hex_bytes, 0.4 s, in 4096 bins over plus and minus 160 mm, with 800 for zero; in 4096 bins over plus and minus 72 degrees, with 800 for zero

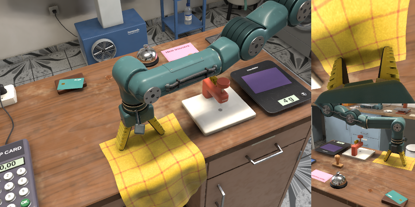R -88 671 565, 0 100 -1, -91 0 -41, 92. Base. Camera 673, -5 69 73, 100 7 0

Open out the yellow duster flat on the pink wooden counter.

3E67ED7FE8077FB80F004800800800
